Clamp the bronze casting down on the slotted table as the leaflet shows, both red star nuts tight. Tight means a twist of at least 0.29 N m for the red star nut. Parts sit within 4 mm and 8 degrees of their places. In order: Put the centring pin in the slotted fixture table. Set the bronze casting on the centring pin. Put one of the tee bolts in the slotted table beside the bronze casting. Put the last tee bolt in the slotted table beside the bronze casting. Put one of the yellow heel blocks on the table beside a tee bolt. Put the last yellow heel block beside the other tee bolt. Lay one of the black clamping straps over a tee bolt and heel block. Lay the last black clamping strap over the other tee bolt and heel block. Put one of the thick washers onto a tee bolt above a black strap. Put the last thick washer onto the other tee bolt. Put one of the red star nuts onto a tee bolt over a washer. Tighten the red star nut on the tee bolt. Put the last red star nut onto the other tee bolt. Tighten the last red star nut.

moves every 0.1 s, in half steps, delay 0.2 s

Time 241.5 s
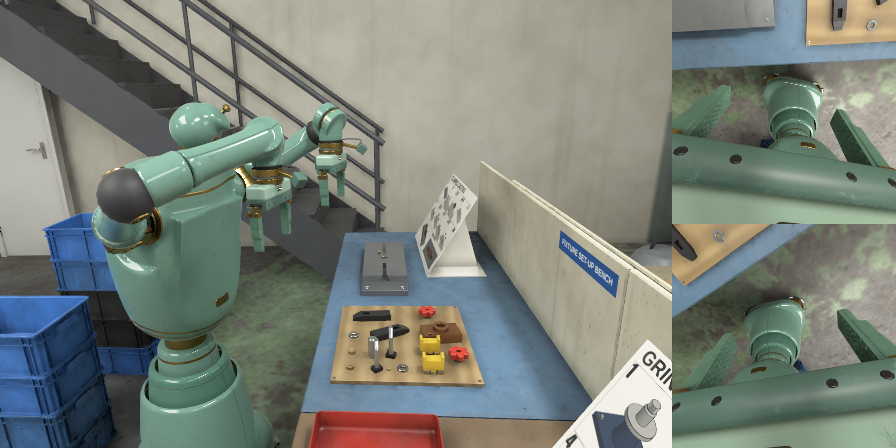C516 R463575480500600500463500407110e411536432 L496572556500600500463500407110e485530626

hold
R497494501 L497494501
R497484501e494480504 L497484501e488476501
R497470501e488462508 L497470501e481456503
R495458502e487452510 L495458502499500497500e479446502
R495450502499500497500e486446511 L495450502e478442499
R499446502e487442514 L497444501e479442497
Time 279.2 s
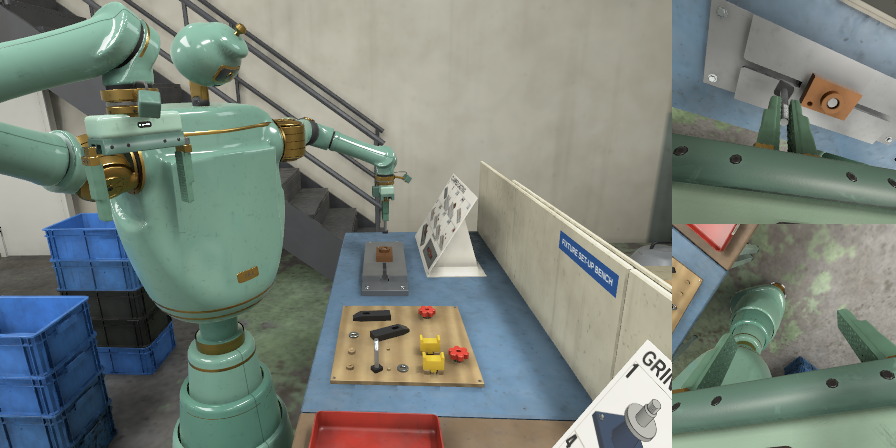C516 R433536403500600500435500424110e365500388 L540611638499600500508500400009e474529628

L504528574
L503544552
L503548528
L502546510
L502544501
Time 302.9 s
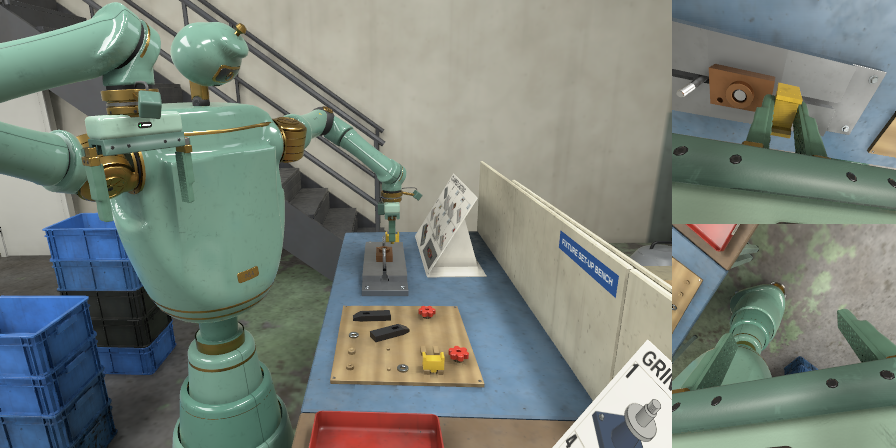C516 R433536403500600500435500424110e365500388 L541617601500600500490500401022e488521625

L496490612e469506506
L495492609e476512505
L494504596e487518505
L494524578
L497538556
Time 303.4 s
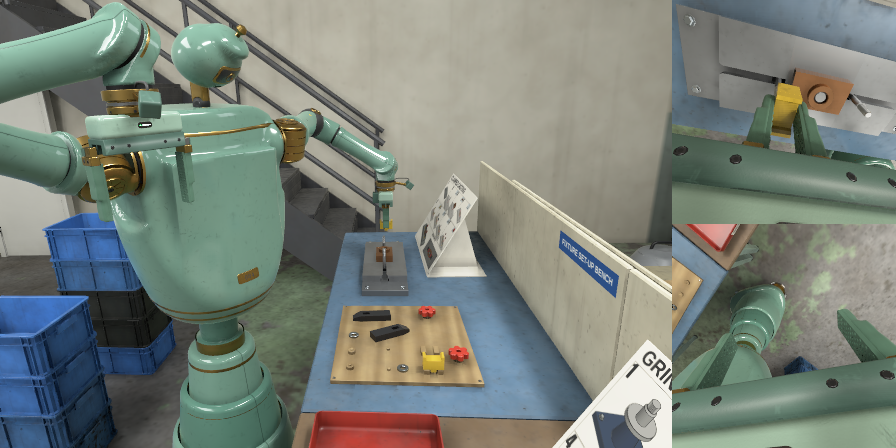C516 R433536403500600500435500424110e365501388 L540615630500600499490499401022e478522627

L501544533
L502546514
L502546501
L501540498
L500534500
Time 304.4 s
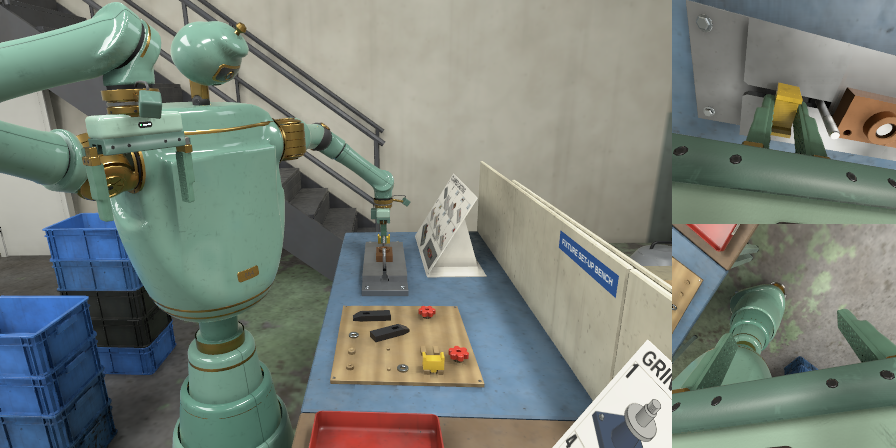C516 R433536403500600500435500424110e365500388 L539633641500600500490500401022e484533626

hold
L502500496
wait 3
L498500499
L498504499
L499508502
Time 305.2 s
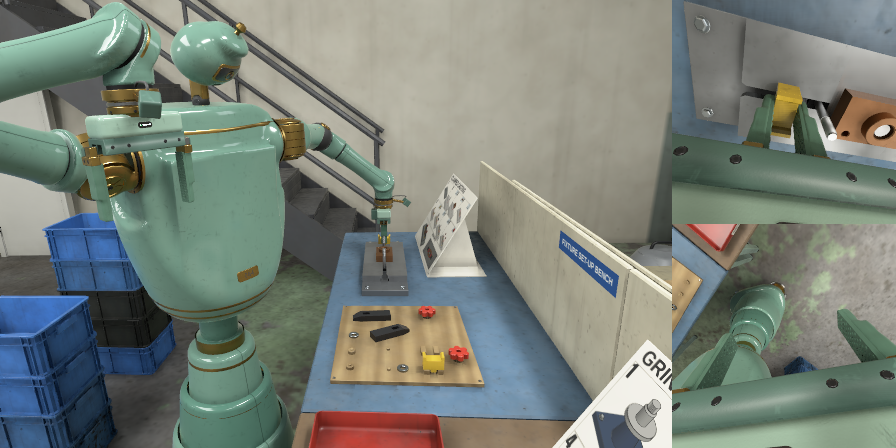C516 R433536403500600500435500424110e365500388 L539633641500600500490500401022e484533626

L501510503
L499510502
L498508499
L498510499e498512499
L500506500
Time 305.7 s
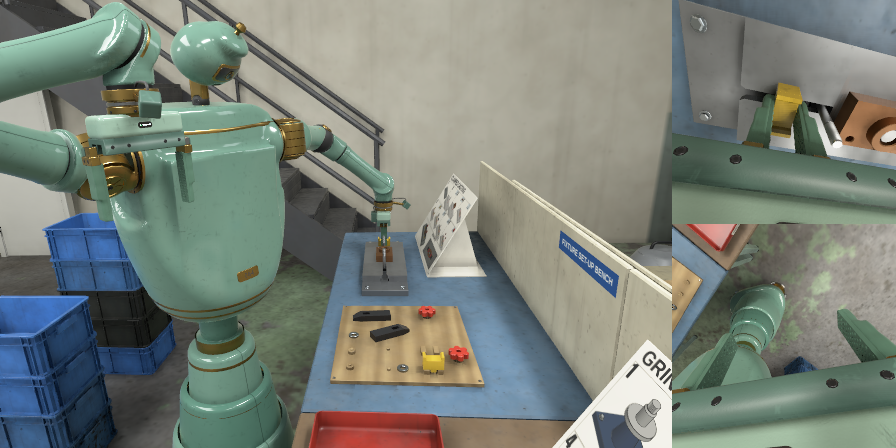C516 R433536403500600500435500424110e365500388 L539636641500600500490500401022e485535625

L500498500
hold
hold
hold
hold
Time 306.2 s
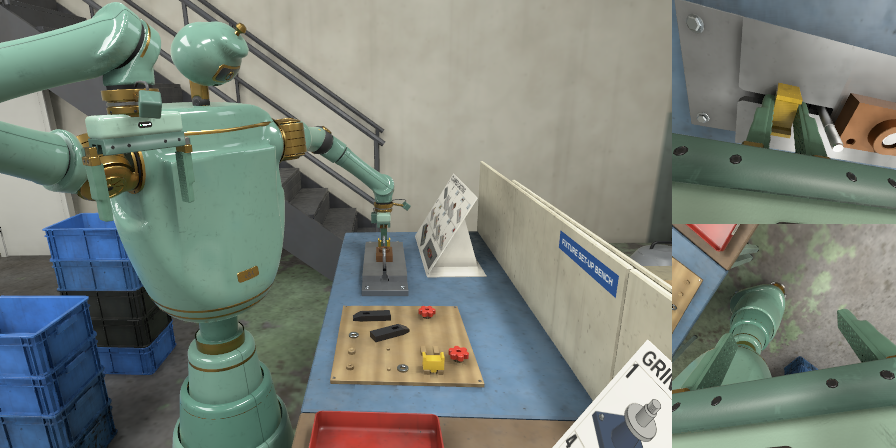C516 R433536403500600500435500424110e365500388 L539636641500600500490500401022e485536625

hold
L500500500500500500520
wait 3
L499498502
L499488502
L499472502
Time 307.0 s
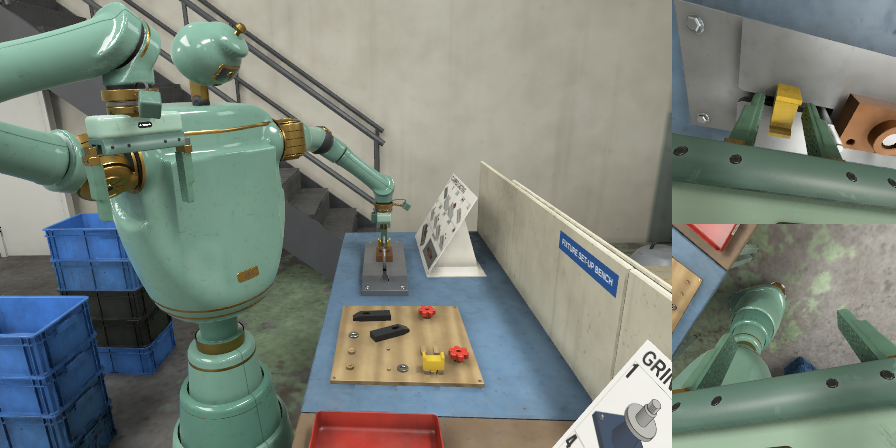C516 R433536403500600500435500424110e365500388 L539637641500600500490500401042e485536625

L499448497
L501424494
L501430472
L501456444
L502480418
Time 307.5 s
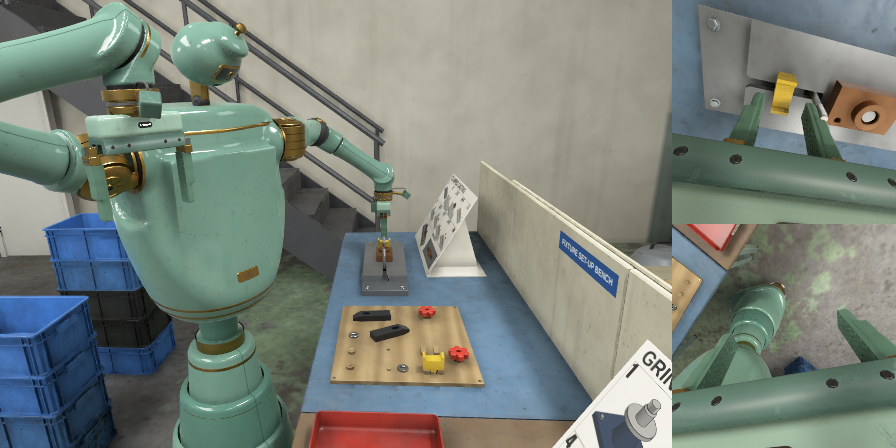C516 R433536403500600500435500424110e365500388 L539624640500600500490500401042e481530627

L501496400e510482498
L501500389e520488496
L502500387e527490493
L502500387e535496490
L502502387e543502486
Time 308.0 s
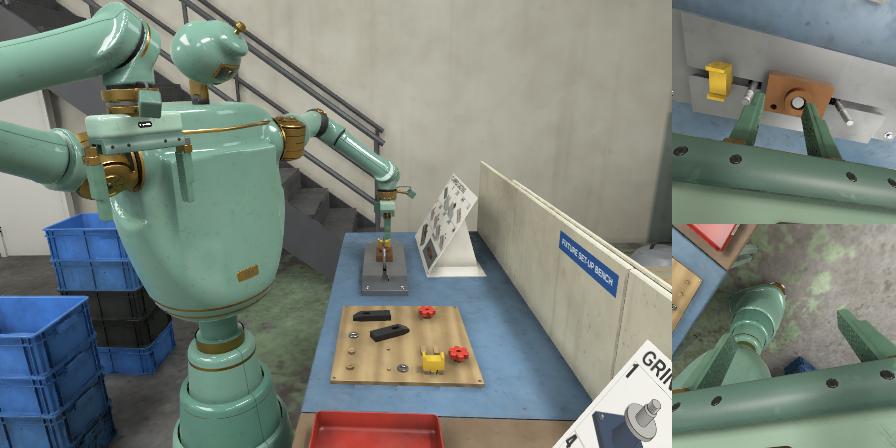C516 R433536403500600500435500424110e365500388 L540620615500600501490501401042e482522626

L504502388e549504484
L502502387e555510481
L502500387e559514476
L501500389e561516472
L501498391
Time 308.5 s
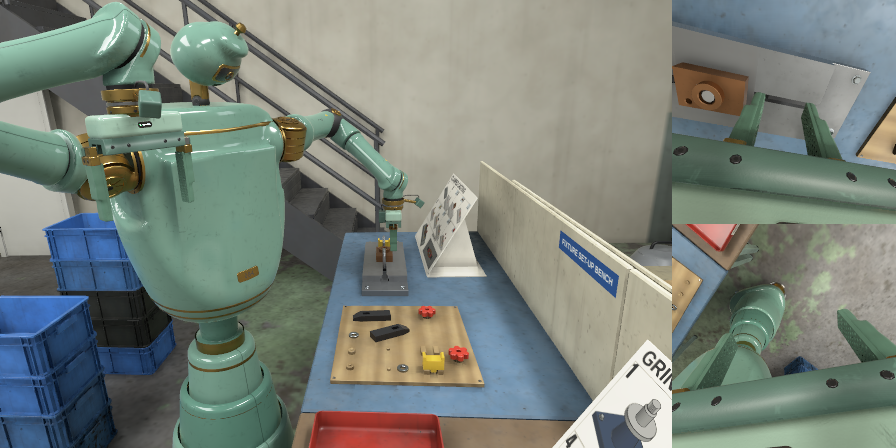C516 R433536403500600500435500424110e365500388 L542621585500600500490500401042e494523623

L499498390
L502498387
L505500386
L504502388
L504502388
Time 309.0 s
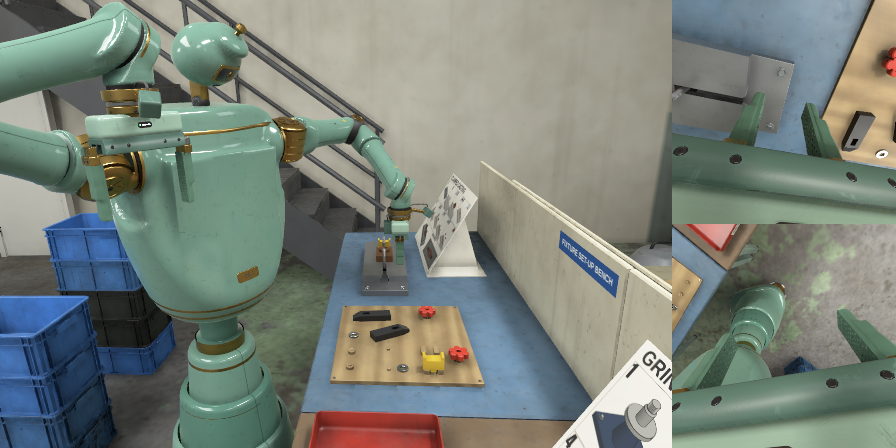C516 R433536403500600500435500424110e365500388 L542620556500600500490500401042e512528613

L501500389
L500496388e560516415
L499498390
L501500391
L501502389
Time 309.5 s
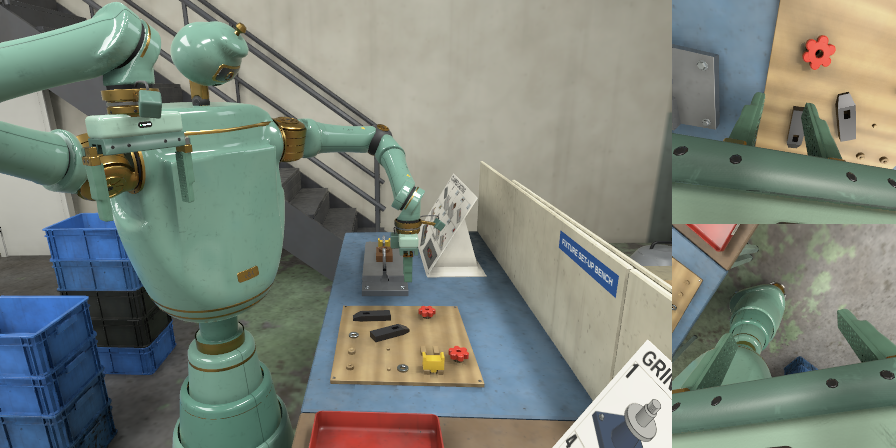C516 R433536403500600500435500424110e365500388 L544621526500600500490500401042e530535593

L501500389
L501502391
L500504393
L499504390
L500502388
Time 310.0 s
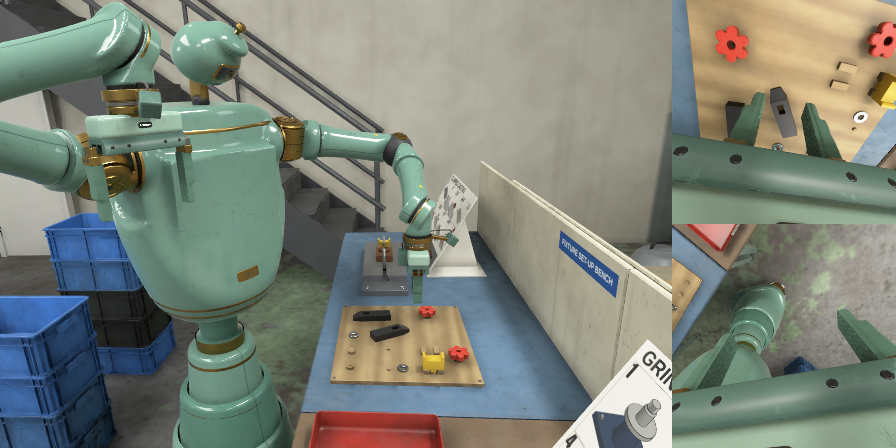C516 R433536403500600500435500424110e365500388 L544622496500600501490501401042e541539566

L502502387e496506391
L501500389
L503512405
L504530427
L504542456
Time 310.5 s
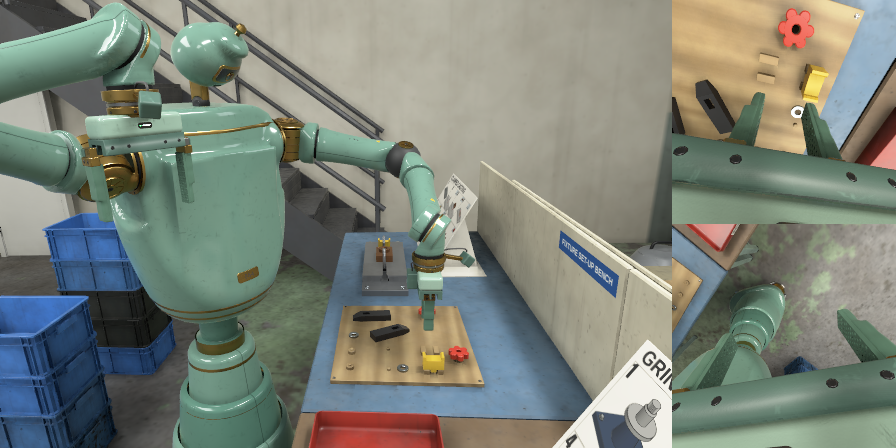C516 R433536403500600500435500424110e365500388 L545622467500600501490501401042e541542537

L504540482
L503528497
hold
hold
hold
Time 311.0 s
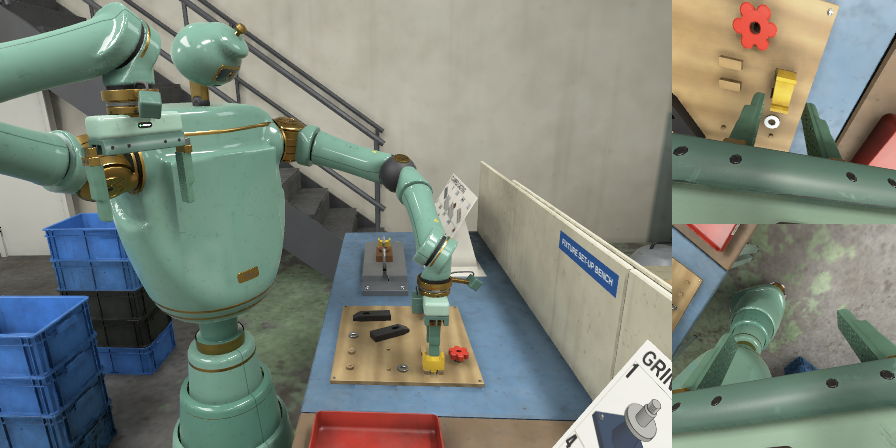C516 R433536403500600500435500424110e365500388 L546631458500600500490500401042e537549525

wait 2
L499498502
hold
L499500502
L499500502
hold
L499502502
L502514501
L502528501
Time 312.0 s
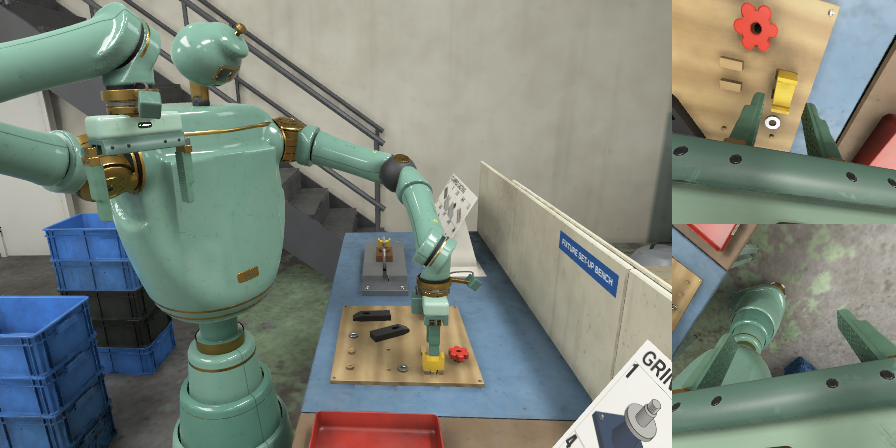C516 R433536403500600500435500424110e365500388 L546631459500600500489500401042e537549525

L499538502
L498540504
L500532504
L498520504
L499508502
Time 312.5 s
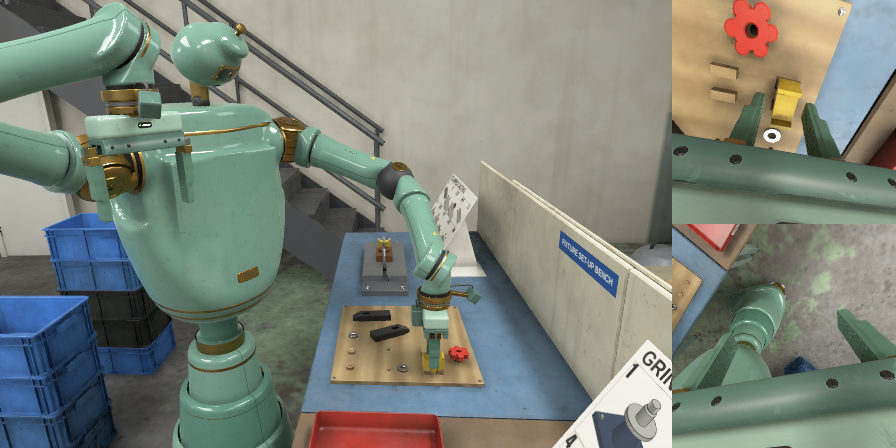C516 R433536403500600500435500424110e365500388 L546640459500600500489500401042e535553524

hold
hold
L500498500500500500460
L500498500500500500460
L500500500500500500466
hold
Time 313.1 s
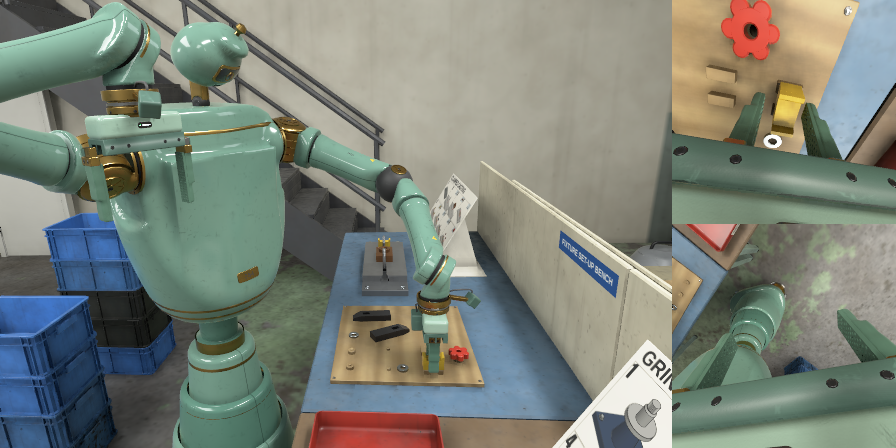C516 R433536403500600500435500424110e365500388 L546641459500600500490500401034e534555524

hold
L500488500
L500472500
L499462506
L497458521
L496468549
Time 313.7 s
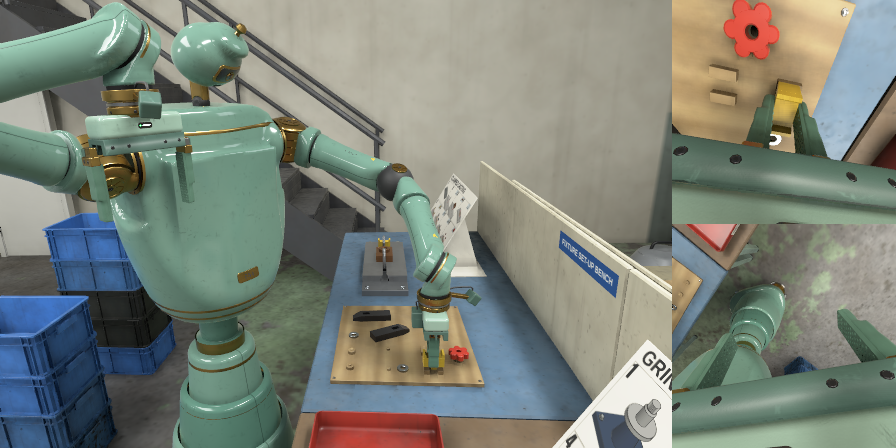C516 R433536403500600500435500424110e365500388 L546639459500600500490500401022e535553524

L494484576
L493494598
L491494608
L490494611e510478601
L488492611
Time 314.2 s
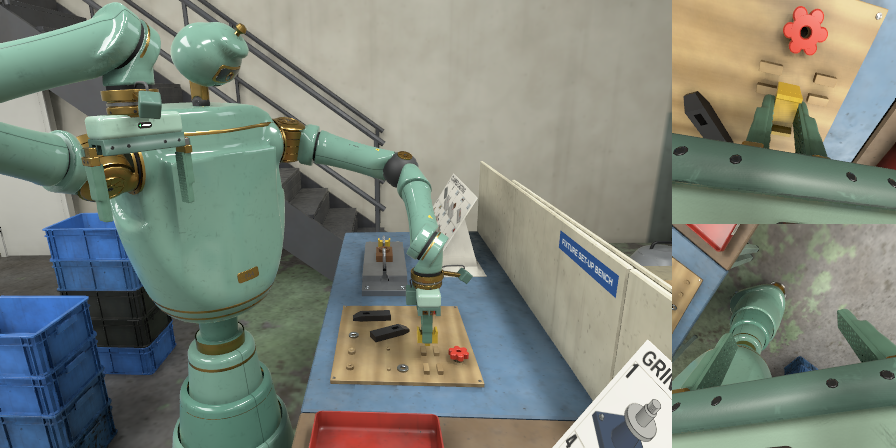C516 R433536403500600500435500424110e365500388 L545633474501600500489500401022e540548540

L489490609
L489494609
L490494610
L492494610
L492494610
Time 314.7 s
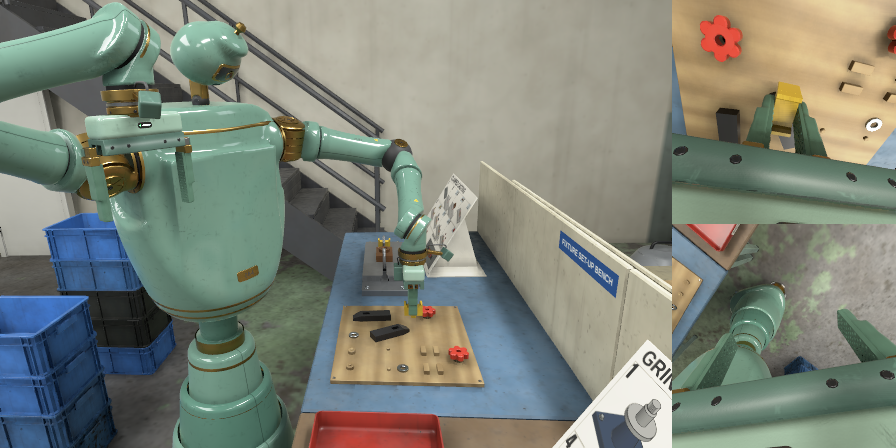C516 R433536403500600500435500424110e364500388 L542631503500600500490500401022e540543567

L490496611
L490494611
L490494610
L490494610
L489492607
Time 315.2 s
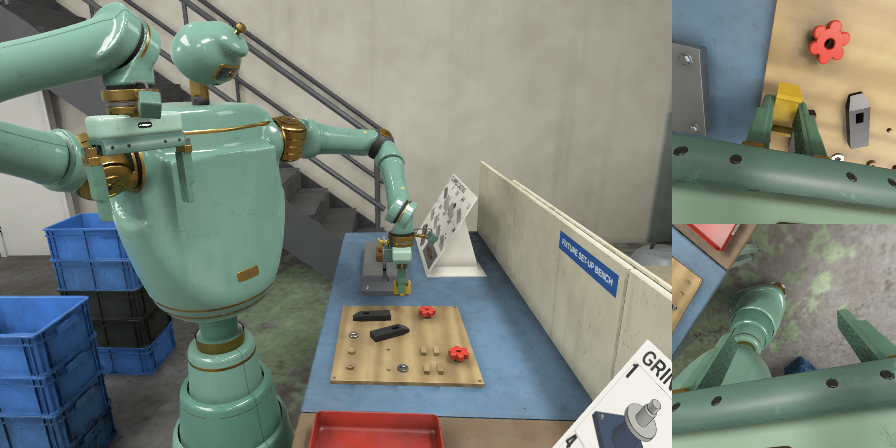C516 R433536403500600500435500424110e364500388 L539630532500600500489500401022e530537593

L487492608
L490492611
L490494611e427468555
L491496608e431472546
L493500598e441476535
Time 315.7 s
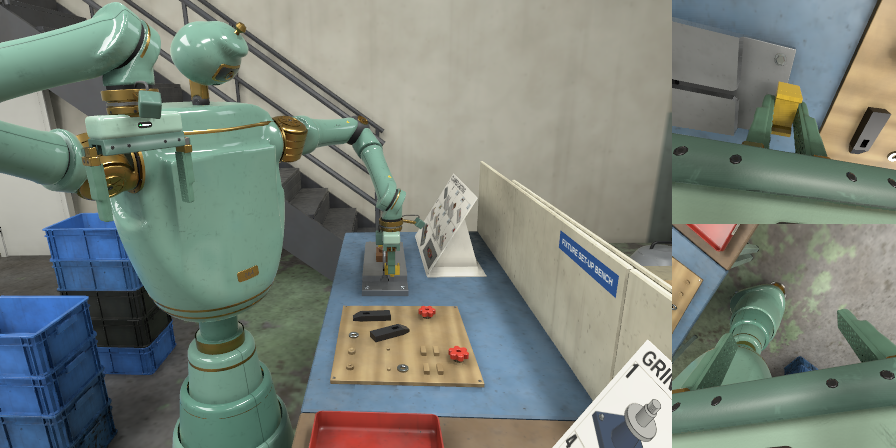C516 R433536403500600500435500424110e364500388 L536628561500600500489500401022e513527612

L492506586
L493516560
L496524529
L499520508
hold
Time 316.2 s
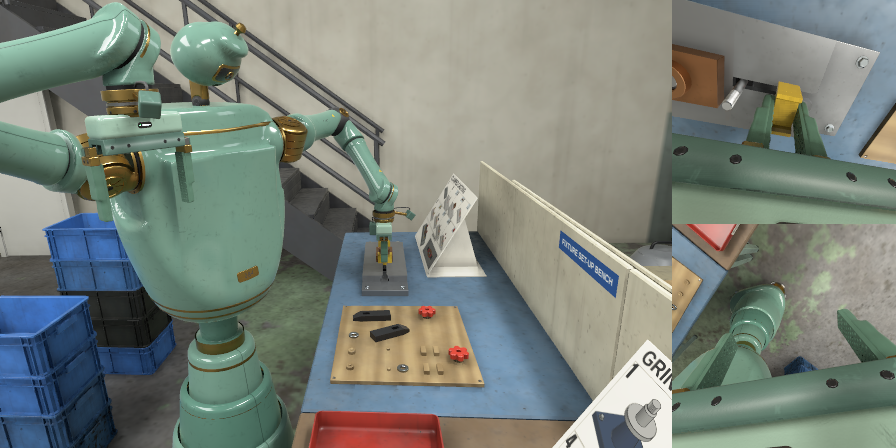C516 R433536403500600500435500424110e365500388 L533630585500600500490500401022e499522620

hold
hold
hold
L500500500
L500504500
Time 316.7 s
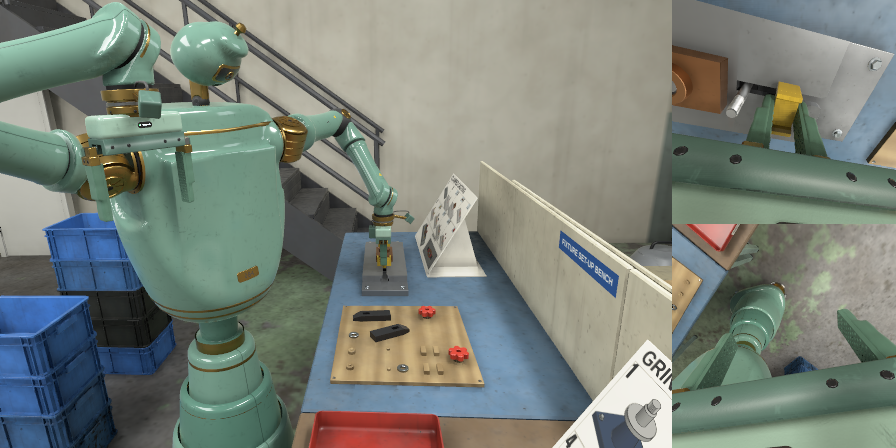C516 R433536403500600500435500424110e365500388 L533632586500600500490500401022e501522620

L501508498
L501510498
L500510500
L498510499
L498510499
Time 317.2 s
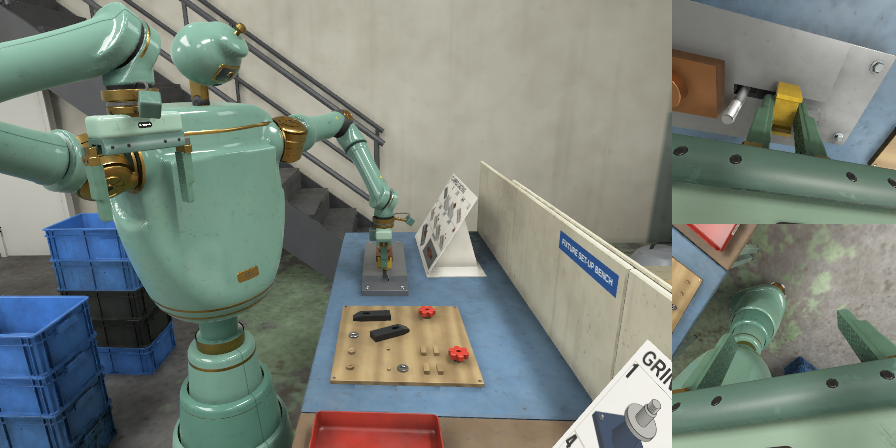C516 R433536403500600500435500424110e365500388 L533634585500600500490500401022e502523619

L498506499
hold
hold
L499500502500500500522
hold
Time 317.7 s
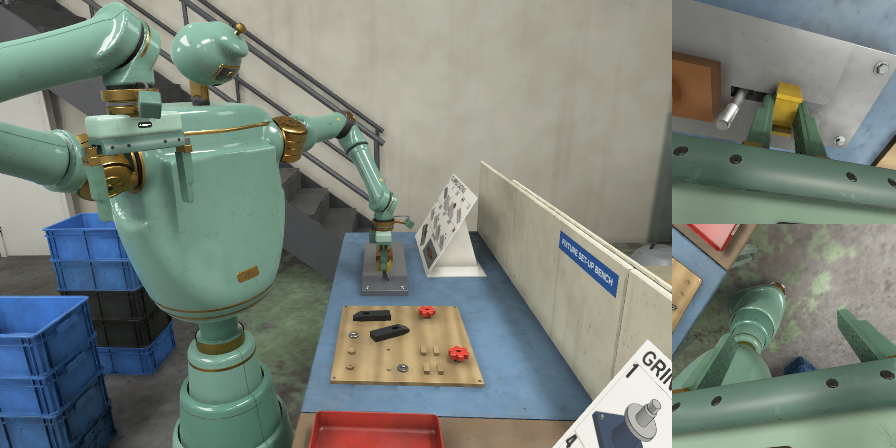C516 R433536403500600500435500424110e365500388 L533636585500600500490500401022e504524618

hold
hold
L500498500
L500484500
L500468500500502500500
L501452498500522500500e466484518
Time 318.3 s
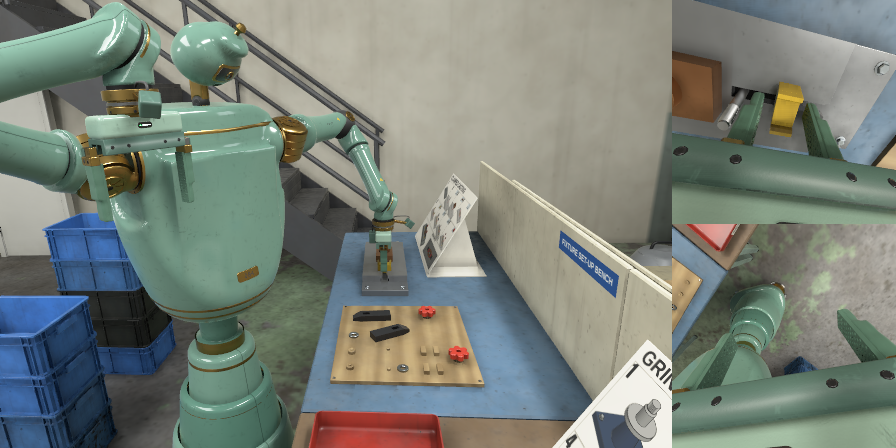C516 R433536403500600500435500424110e365500388 L533636585500600500490500401044e503524618

L499444493500544500500
L496458470500554500500
L493480447500558500500
L495496428500564500500
L497502420500568500500
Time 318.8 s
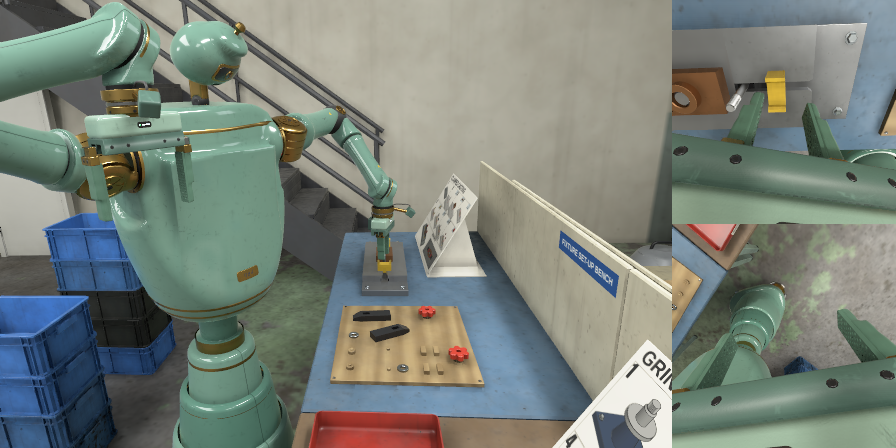C516 R432536403500600500435500424110e365500388 L533625581500600500459500409044e497520621

L496506417499570502500
L494506416500570500500
L494508416500570500500
L495508414500572500500
L493508413500570500500
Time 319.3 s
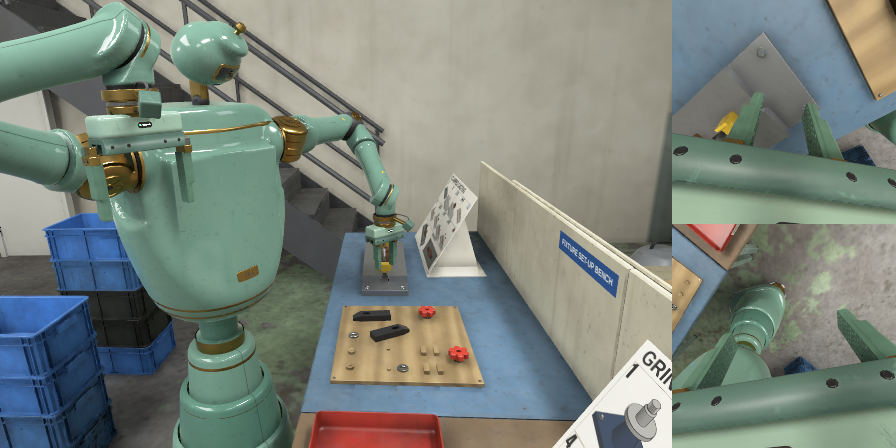C516 R433536403500600500435500424110e365500388 L532626560500600500413500451044e510525614

L492508415500570500500
L494508416500570500500
L495508419500570500500e548530436
L496508417500570500500e546526431
L498508416498570499500e542524427
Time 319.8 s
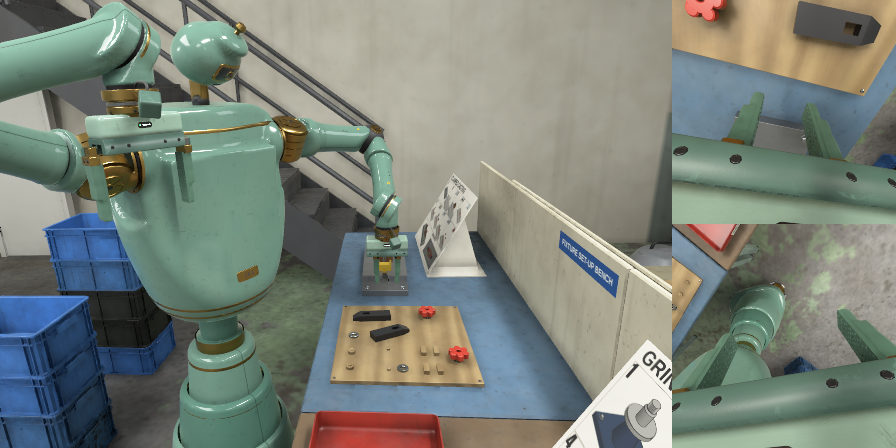C516 R433536403500600500435500424110e365500388 L530628537500600500401500514044e525535600

L494508416498570499500
L493506418500570500500
L491506417500570500500
L493508418500568500500
L495512423498556499500
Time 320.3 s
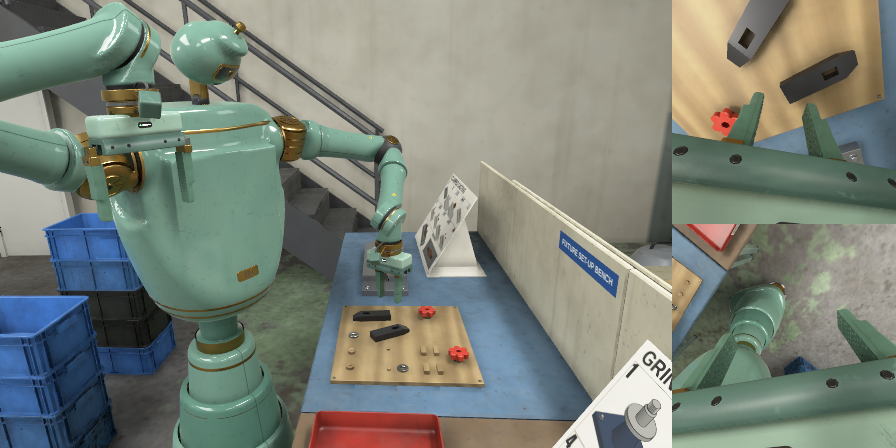C516 R433536403500600500435500424110e364500388 L529631515500600501430499572044e536542581

L494516434498540499500
L495524456498522499500
L496528479
L498518495
hold
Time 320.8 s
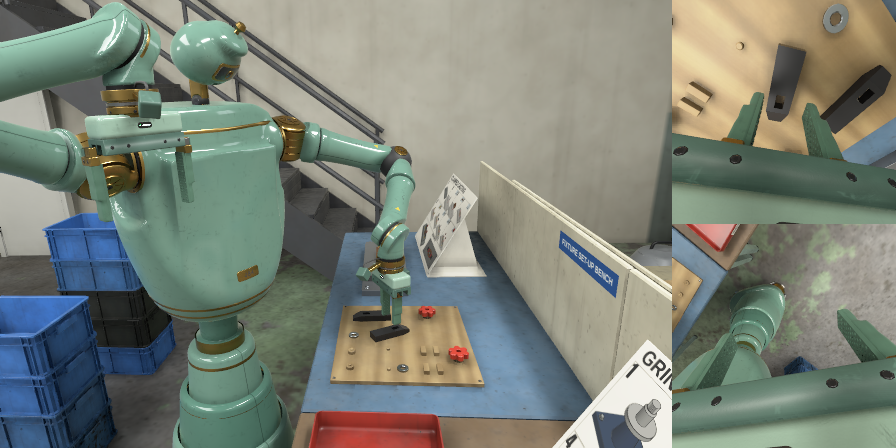C516 R433536403500600500435500424110e364500388 L528636498500600500463500593044e540548563

hold
L499500502
L499502502500500500506
L500510500
L500518500
L499524502
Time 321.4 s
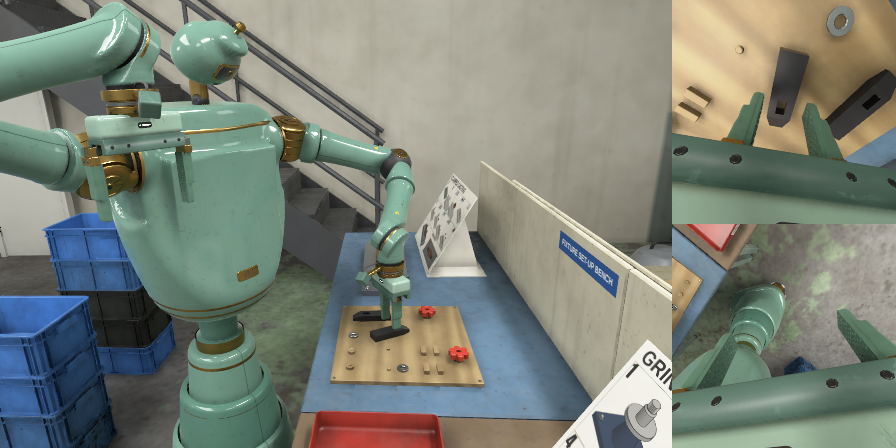C516 R433536403500600500435500424110e364500388 L528637498501600500462500593045e539549562

L499526502
L500522500
L498514499
L500506500
hold
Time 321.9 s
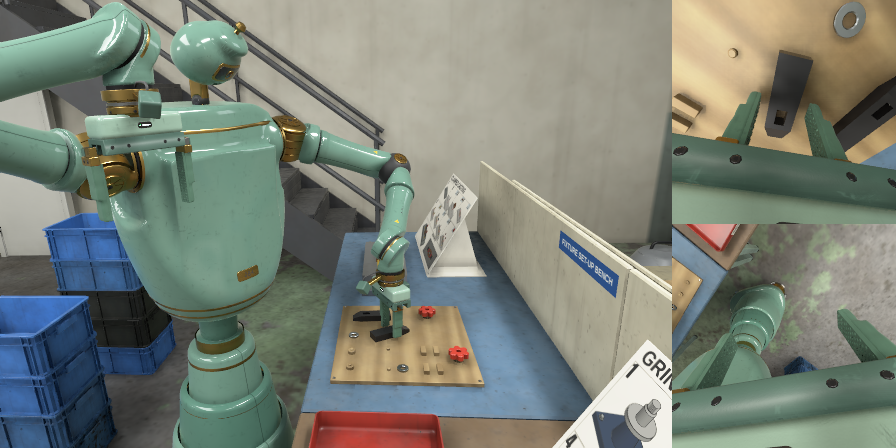C516 R433536403500600500435500424110e364500388 L528643498500600500462500593050e539553560

hold
hold
L500500500500500500460
L500500500500500500460
L500500500500500500460
L499498502500500500490
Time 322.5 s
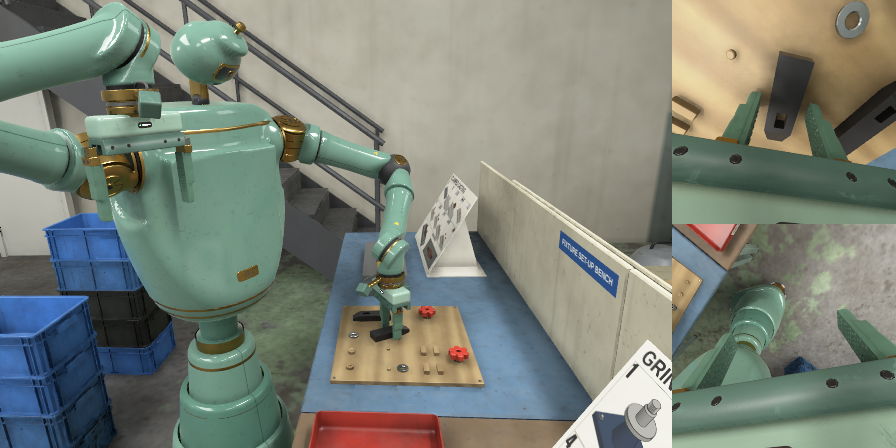C516 R433536403500600500435500424110e364500388 L528644498500600500462500593048e538553560

L497490501500498500490
L498474499500496500490
L500454504500492500500
L500436515500484500500e509462524
L502440540500476500500e505458548
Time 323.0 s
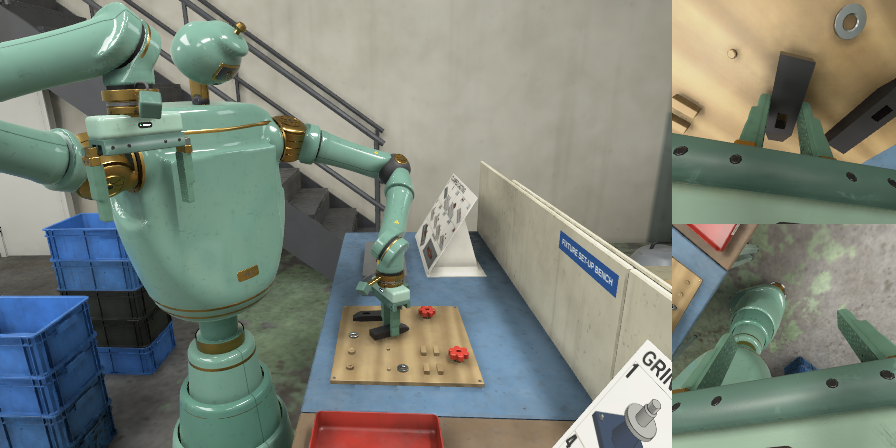C516 R433536403500600500435500424110e364500388 L528642498500600500461500592030e539552561

L504458574499470502500
L507472597499466502500
L508478609502466501500
L507478611502466501500
L507478613502464501500
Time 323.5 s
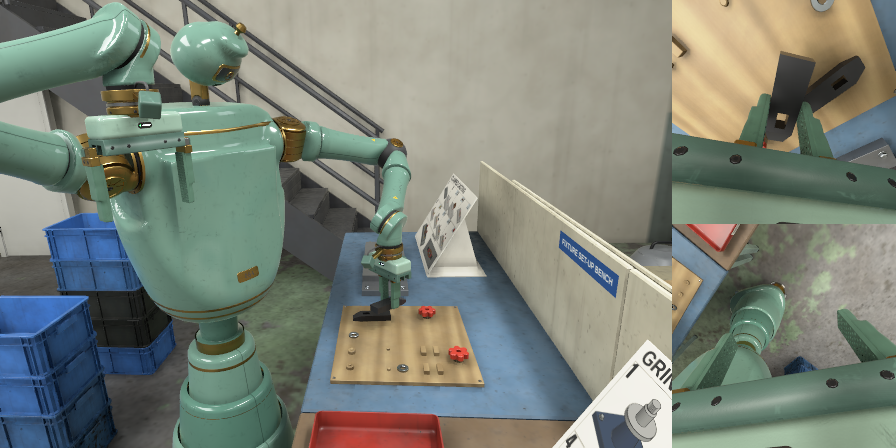C516 R433536403500600500435500424110e365500388 L529630512500600499441501581030e537543577

L510478614500464500500
L511478617500464500500
L510478619502464501500
L505476616502466501500
L507476613500466500500
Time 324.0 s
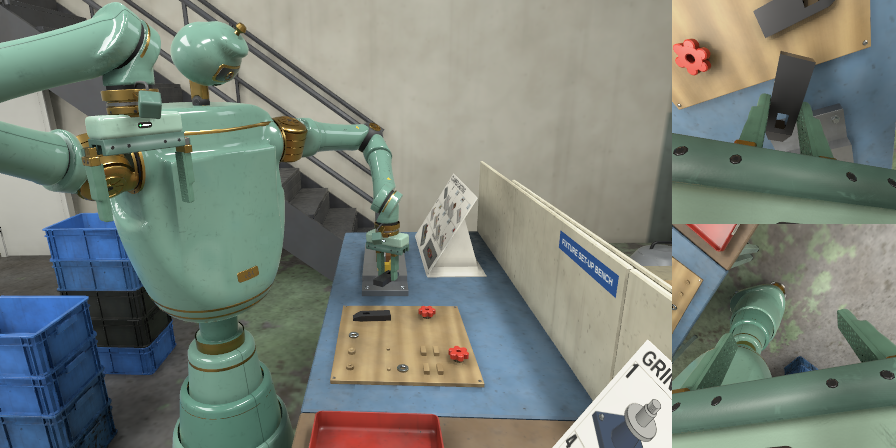C516 R433536403500600500435500424110e365500388 L531625542500600500418500558030e522533604

L507476611500464500500e411464557
L509476612502464501500e413468547
L507476611502466501500e420470537
L508482604501470498500e431472526
L507490593501476498500e446480518
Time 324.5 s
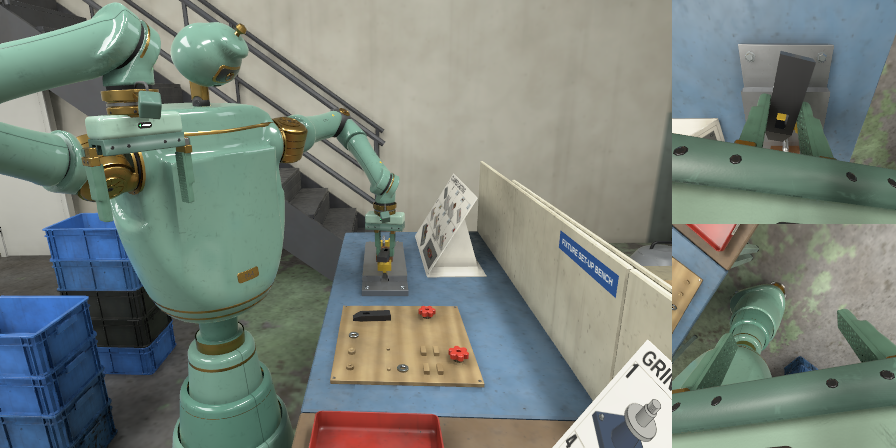C516 R433536403500600500435500424110e365500388 L533619572500600500404500529030e499522620

L504504570502484501500e470494508
L503518538
L502522514500498500500
hold
L498500499
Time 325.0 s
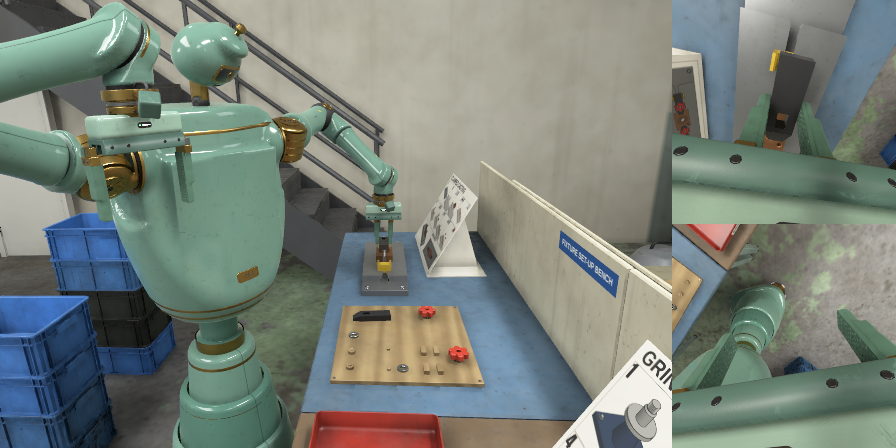C516 R433536403500600500435500424110e365500388 L534619593500600500401500510030e488518624

hold
hold
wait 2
L501498498
hold
hold
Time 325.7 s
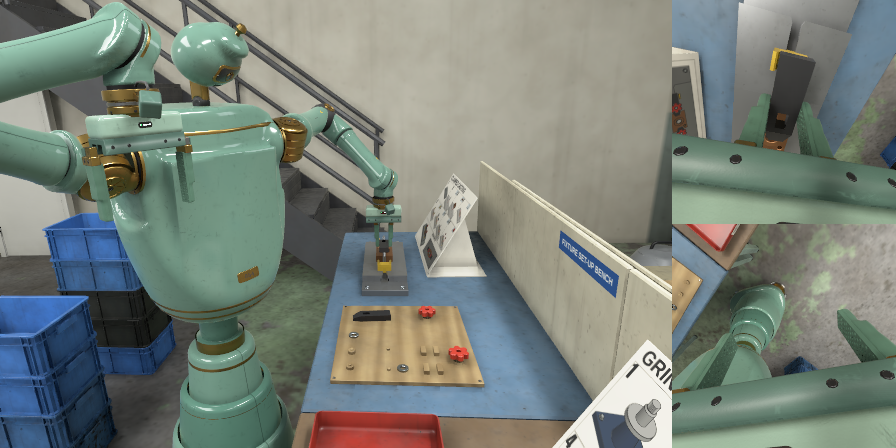C516 R433536403500600500435500424110e365500388 L534620593500600500400500510030e488518624

hold
L498500499
L498504499
L500508500
L499510502
L499510502
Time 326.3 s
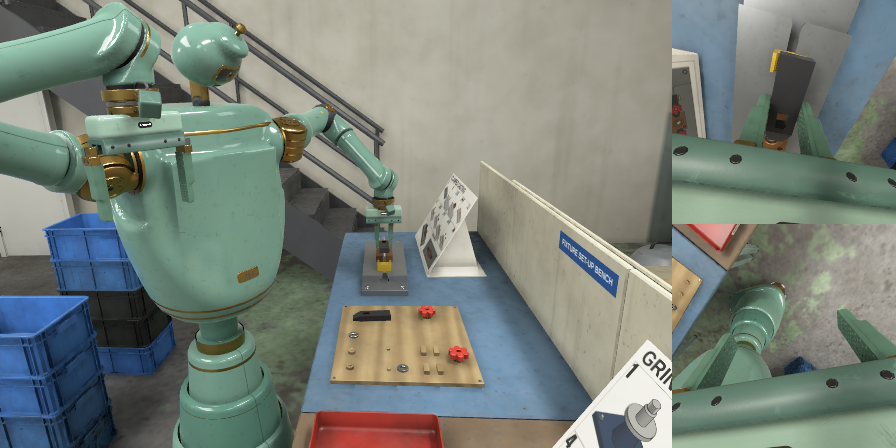C516 R433536403500600500435500424110e365500388 L534621593500600500400500510030e489519624

L500508500
L500508500
L500508500
L500508500
L500508500
